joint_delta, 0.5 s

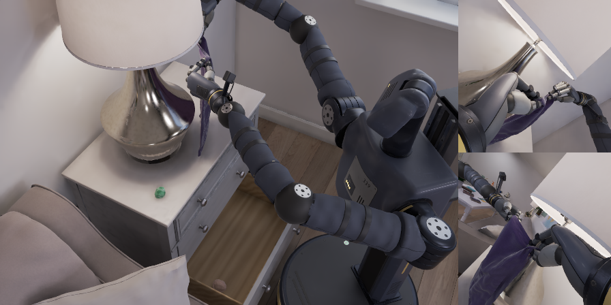R joints 10 104 6 55 -17 89 113, 424 -572 1114, 40 43 -81, 55 59 59, 0, tips 19 51 120, 28 57 126, 5 39 119, -10 42 56, -22 42 51. L joints 107 -20 -91 62 42 -6 149, 437 -432 1125, -40 -91 -9, -91 41 -8, 0, tips 14 -39 125, 24 -48 125, 7 -50 126, -10 -43 56, -22 -42 51. Torso joints 517. Camera 692 662 2007, -19 -63 -75, -96 28 1

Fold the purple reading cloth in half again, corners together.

R502500499501499500501500t501521488i492479491m499496497r500500500l500500500 L499501501501499499500500t505464481i495516492m498518489r500500500l500500500
